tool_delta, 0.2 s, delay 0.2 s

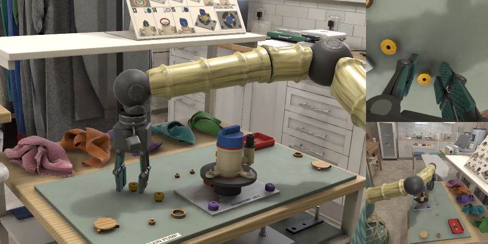R -105 490 1076, -1 100 0, -99 -1 15, 40. Camera 533, 1 30 95, 100 -3 0

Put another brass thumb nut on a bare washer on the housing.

R500500505500500500500
